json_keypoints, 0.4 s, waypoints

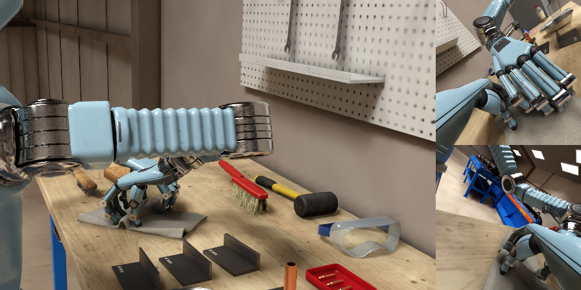R 479 -69 20, 1 -1 -100, 0 100 -1, 35, tips 16 63 127, 25 115 127, 7 114 127, -11 114 122, -27 115 106. L 581 -79 20, 1 0 -100, -1 100 0, 35, tips 16 -62 127, 25 -114 127, 7 -114 127, -11 -114 122, -28 -116 106. Camera -568 -681 498, 91 34 -24, 36 -93 2
{"right": {"points": [478.2, -68.7, 140.2, 479.1, -96.8, 20.4, 478.8, -41.9, 20.1], "thumb": [16.0, 63.0, 126.9], "index": [24.9, 114.7, 126.8], "middle": [6.7, 114.1, 126.8], "ring": [-11.1, 113.7, 122.2], "little": [-27.5, 115.2, 106.1]}, "left": {"points": [579.7, -78.9, 140.5, 580.6, -51.6, 20.4, 581.3, -106.9, 20.6], "thumb": [16.4, -62.1, 127.0], "index": [24.7, -114.0, 126.8], "middle": [6.8, -113.7, 126.9], "ring": [-11.1, -113.5, 122.2], "little": [-27.7, -115.7, 106.1]}}

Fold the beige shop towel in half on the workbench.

{"right": {"points": [479.0, -71.2, 137.8, 479.3, -90.5, 17.7, 479.1, -51.0, 17.8], "thumb": [16.2, 71.4, 127.0], "index": [24.9, 106.8, 127.8], "middle": [6.7, 106.2, 127.8], "ring": [-11.1, 105.5, 122.2], "little": [-27.5, 106.9, 106.1]}, "left": {"points": [580.9, -78.5, 137.5, 580.9, -59.0, 17.5, 580.9, -98.6, 17.6], "thumb": [16.4, -70.9, 127.5], "index": [24.7, -106.0, 127.7], "middle": [6.8, -105.7, 127.9], "ring": [-11.1, -105.3, 122.3], "little": [-27.7, -107.4, 106.1]}}
